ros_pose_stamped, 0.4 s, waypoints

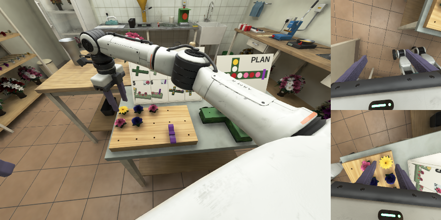R 581 -11 69, 0 0 -100, 73 -69 0, 62. L 352 308 175, 0 0 -100, 0 -100 0, 128. Base. Head -26 46. Camera 142 -35 429, 62 -30 -73, -44 -90 0
right_pose: {position: {x: 0.5807, y: -0.0107, z: 0.0689}, orientation: {x: -0.918, y: -0.396, z: 0.002, w: 0.002}}
right_gripper: {position: 0.0621}
left_pose: {position: {x: 0.3523, y: 0.3082, z: 0.1750}, orientation: {x: -1.000, y: 0.000, z: 0.000, w: 0.000}}
left_gripper: {position: 0.1280}
base: {forward: 0.0000, left: 0.0000, turn_left: 0.000}
head: {pan: -0.452, tilt: 0.811}

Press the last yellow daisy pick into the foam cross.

right_pose: {position: {x: 0.5811, y: -0.0121, z: 0.0522}, orientation: {x: -0.919, y: -0.394, z: -0.002, w: -0.001}}
left_pose: {position: {x: 0.3521, y: 0.3086, z: 0.1749}, orientation: {x: -1.000, y: 0.000, z: 0.000, w: 0.000}}
head: {pan: -0.451, tilt: 0.811}
